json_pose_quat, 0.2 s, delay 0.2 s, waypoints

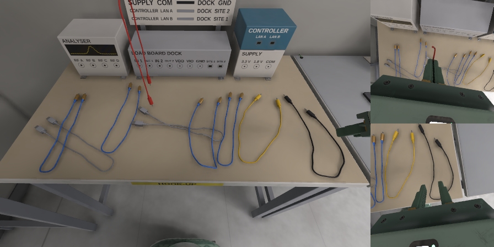R 379 -398 131, 40 1 -92, 0 -100 -1, 30. L 587 136 357, 31 1 -95, -12 -99 -5, 2. Base. Head 0 54. Camera 153 0 472, 59 0 -80, 0 -100 0
{"right": {"position": [0.379, -0.398, 0.131], "rotation": [0.003, -0.979, 0.001, -0.204], "gripper": 0.030}, "left": {"position": [0.587, 0.136, 0.357], "rotation": [0.013, -0.986, 0.065, -0.154], "gripper": 0.002}, "base": [0.000, 0.000, 0.000], "head": [0.000, 0.934]}

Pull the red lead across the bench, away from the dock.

{"right": {"position": [0.379, -0.399, 0.131]}, "left": {"gripper": 0.000}, "base": [0.001, 0.000, 0.000], "head": [0.000, 0.932]}
